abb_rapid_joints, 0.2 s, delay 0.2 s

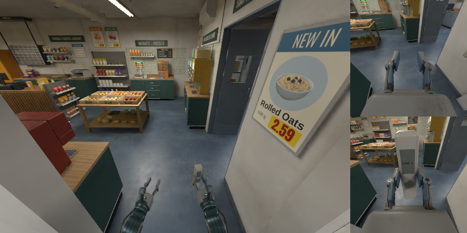R joints 6 6 -18 138 -10 -52 13, 503 -129 242, 99 17 0, 17 -99 0, 39. L joints 4 8 -17 138 -2 -55 7, 495 122 211, 97 -24 -10, -25 -97 -6, 44. Torso joints 411. Base. Head 0 28. Camera 86 0 862, 88 0 -48, 0 -100 0
T_ROB_R: MoveAbsJ [5.6,5.8,-17.7,138.2,-9.6,-52.2,12.9], vmax, fine, tool0;
T_ROB_R: g_MoveTo 39.3;
T_ROB_L: MoveAbsJ [3.8,8.2,-17.0,138.4,-2.4,-54.9,7.0], vmax, fine, tool0;
T_ROB_L: g_MoveTo 43.5;
Set_torso [410.7];
Set_base [0.0,0.0,0.0];
Set_head [0.0,28.5];

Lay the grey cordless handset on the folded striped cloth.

T_ROB_R: MoveAbsJ [5.8,5.8,-17.6,137.8,-9.5,-52.0,13.0], vmax, fine, tool0;
T_ROB_R: g_MoveTo 29.5;
T_ROB_L: MoveAbsJ [4.0,8.2,-16.9,138.0,-2.2,-54.8,7.0], vmax, fine, tool0;
Set_base [7.4,0.1,0.1];
